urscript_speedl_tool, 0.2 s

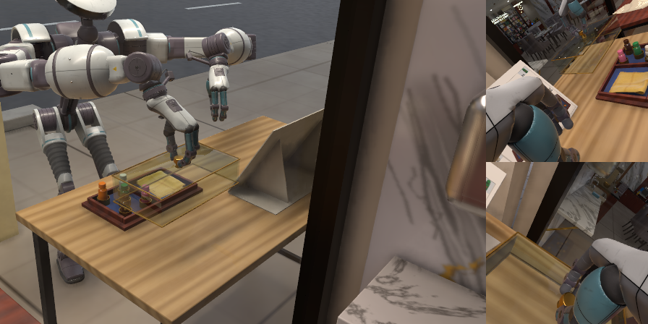R -127 590 1238, 0 100 -1, 80 0 -59, 19, tips 22 37 153, 30 76 154, 5 77 155. L -50 622 1671, 3 99 -13, -26 13 96, 33, tips 22 -31 153, 30 -84 154, 5 -84 155. Camera 803, 3 43 90, 100 -7 0

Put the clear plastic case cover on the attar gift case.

speedl(in_tool([0.028, -0.091, 0.001, -0.01, -0.03, 0.00]), a=5) # right
rq_move(246) # right
set_thumb([0.000, 0.000, 0.000]) # right
set_index([0.000, 0.000, 0.000]) # right
set_middle([0.000, 0.000, 0.000]) # right
speedl(in_tool([-0.001, 0.000, 0.000, 0.00, 0.00, 0.00]), a=5) # left
rq_move(185) # left
set_thumb([0.000, 0.000, 0.000]) # left
set_index([0.000, 0.000, 0.000]) # left
set_middle([0.000, 0.000, 0.000]) # left
